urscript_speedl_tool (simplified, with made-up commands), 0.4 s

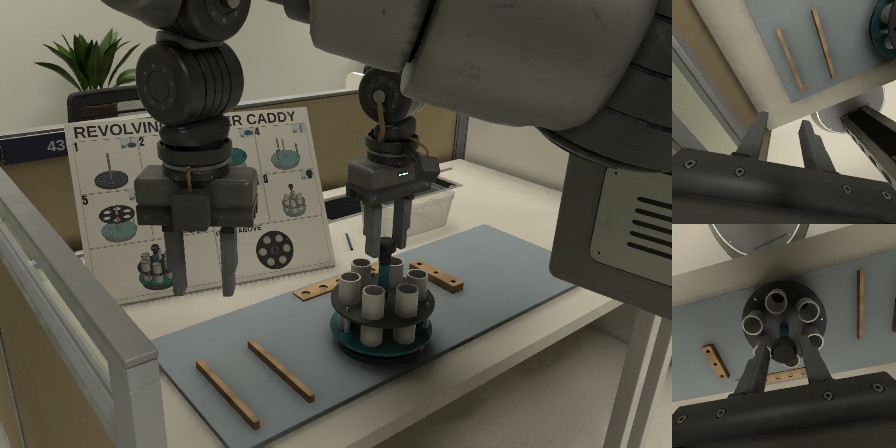R 78 354 764, 0 100 0, -79 0 -61, 38. L -129 312 567, 0 100 0, 100 0 0, 40. Base. Camera 1268, 1 39 92, 100 -3 0

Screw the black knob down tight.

right: speedl(in_tool([-0.002, 0.001, -0.001, -0.02, -0.01, -2.04]), a=5)
right: rq_move(166)
left: speedl(in_tool([0.000, 0.000, 0.000, 0.00, 0.00, 0.00]), a=5)
left: rq_move(163)
set_base([0.000, 0.000, 0.000])
